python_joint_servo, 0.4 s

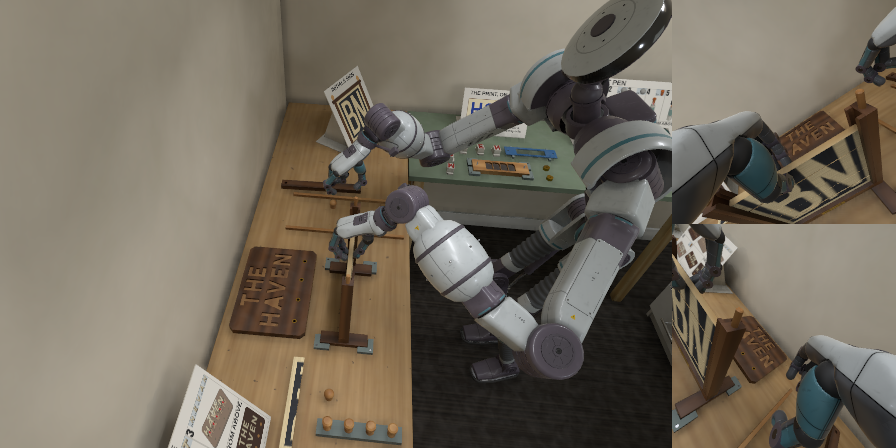R joints 61 21 -27 115 27 -100 23, 718 -87 995, 0 -1 -100, 97 25 0, 36, tips 23 20 140, 23 97 142, 9 54 93. L joints 74 48 -45 116 45 -82 41, 729 192 1020, 4 -1 -100, -98 18 -4, 11, tips 22 -42 153, 30 -73 155, 6 -74 154. Torso joints 473. Base. Camera 859 1012 1994, -7 -69 -72, -100 8 2
right.servo_j([1.061, 0.363, -0.471, 2.001, 0.468, -1.748, 0.403])
right.gripper.move(0.036)
right.move_thumb(0.023, 0.020, 0.140)
right.move_index(0.023, 0.097, 0.142)
right.move_middle(0.009, 0.054, 0.093)
left.servo_j([1.300, 0.839, -0.792, 2.024, 0.791, -1.437, 0.710])
left.gripper.move(0.011)
left.move_thumb(0.022, -0.042, 0.153)
left.move_index(0.030, -0.073, 0.155)
left.move_middle(0.006, -0.074, 0.154)
torso.move(0.473)
base.move(0.000, 0.000, 0.000)

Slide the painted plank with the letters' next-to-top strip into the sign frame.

right.move_thumb(0.023, 0.019, 0.140)
right.move_index(0.023, 0.097, 0.141)
right.move_middle(0.009, 0.055, 0.093)
left.servo_j([1.357, 0.830, -0.766, 2.028, 0.842, -1.500, 0.702])
left.gripper.move(0.029)
left.move_thumb(0.022, -0.033, 0.153)
left.move_index(0.030, -0.083, 0.155)
left.move_middle(0.006, -0.083, 0.154)
